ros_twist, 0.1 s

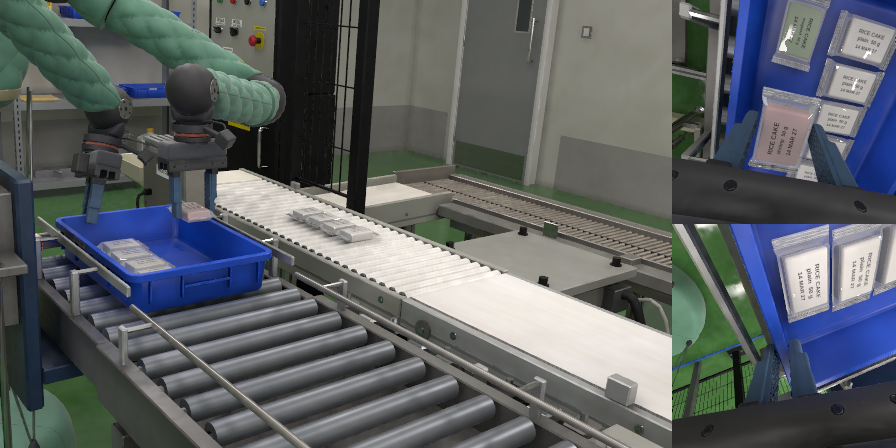R 548 140 74, 23 -29 -93, 97 0 24, 12. L 722 263 119, 5 0 -100, 0 -100 0, 53. Camera 1888 -351 481, -75 60 -28, 61 79 6

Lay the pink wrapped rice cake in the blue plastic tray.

right_twist: {linear: {x: 0.000, y: 0.001, z: 0.000}, angular: {x: 0.00, y: 0.00, z: 0.00}}
right_gripper: {position: 0.000}
left_twist: {linear: {x: 0.000, y: 0.001, z: 0.000}, angular: {x: 0.00, y: 0.00, z: 0.00}}
left_gripper: {position: 0.043}
